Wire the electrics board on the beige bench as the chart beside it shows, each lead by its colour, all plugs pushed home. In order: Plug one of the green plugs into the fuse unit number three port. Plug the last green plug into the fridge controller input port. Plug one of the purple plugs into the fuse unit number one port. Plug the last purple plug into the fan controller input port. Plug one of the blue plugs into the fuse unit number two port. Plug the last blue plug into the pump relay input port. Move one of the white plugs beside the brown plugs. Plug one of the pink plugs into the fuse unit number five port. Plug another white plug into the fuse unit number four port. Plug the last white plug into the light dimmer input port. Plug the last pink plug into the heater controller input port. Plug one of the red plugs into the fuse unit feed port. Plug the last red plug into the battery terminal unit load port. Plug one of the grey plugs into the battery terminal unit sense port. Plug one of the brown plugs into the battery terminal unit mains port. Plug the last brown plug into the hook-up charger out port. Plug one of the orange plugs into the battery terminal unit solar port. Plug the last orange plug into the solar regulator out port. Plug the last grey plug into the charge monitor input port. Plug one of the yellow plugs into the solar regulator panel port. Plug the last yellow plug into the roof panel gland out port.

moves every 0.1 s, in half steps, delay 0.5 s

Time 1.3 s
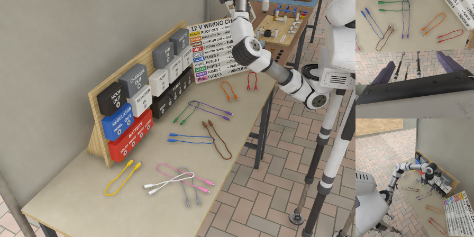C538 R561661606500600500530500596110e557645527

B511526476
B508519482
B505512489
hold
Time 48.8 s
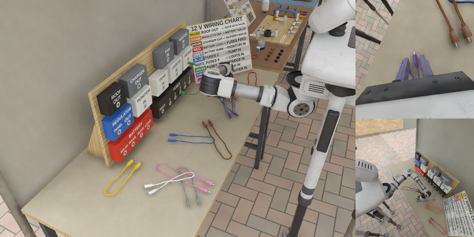C538 R555762586509587451402500483028e525683533

R500510500
R500510500
hold
R500504500
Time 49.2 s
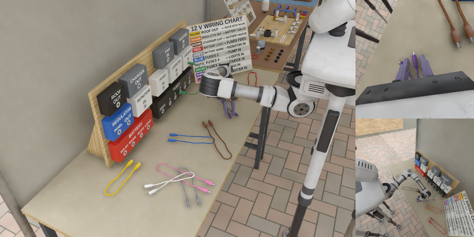C538 R555765586509587451402500482028e524684533

hold
R501502502
R501502502
hold
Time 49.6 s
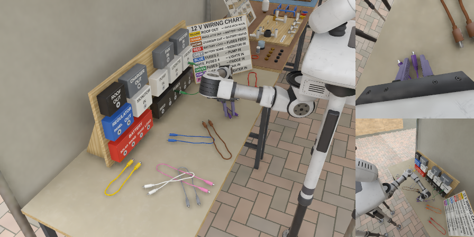C538 R555767586509587451402500482028e524685533

R500502500
R500504500
hold
R498502501
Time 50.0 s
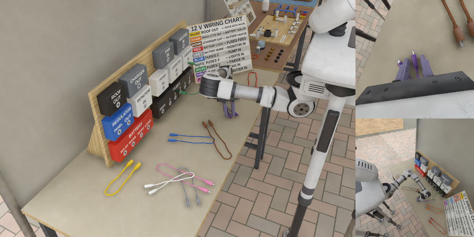C538 R555767586509587451402500482028e524686533

hold
R500500500
hold
hold
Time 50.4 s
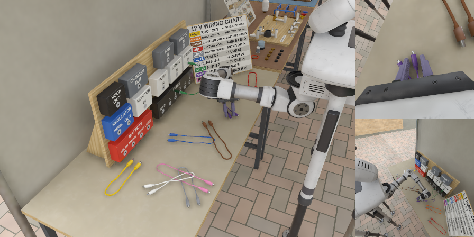C538 R555768586509587451402500482028e524686534

hold
hold
hold
R500500500500500500472
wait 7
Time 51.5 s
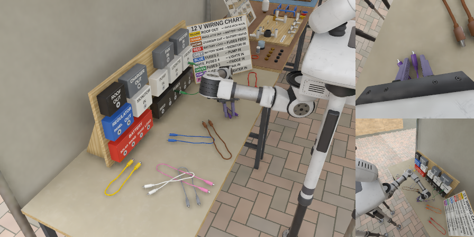C538 R555768586509587451402500482024e524686534

R498486501500502500500
R497470502500506500500
R495452504500512500500
R494440505500516500500
R492434506500518500500
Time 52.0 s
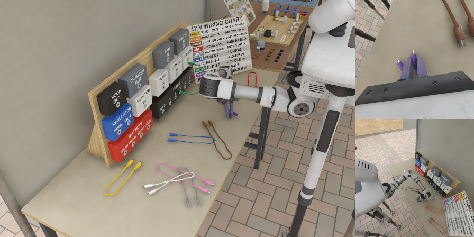C538 R555768586509587451402500482012e524686534

R491436504497520500500
R488446504497526500500
R488456507497530500500
R488462507498530501500
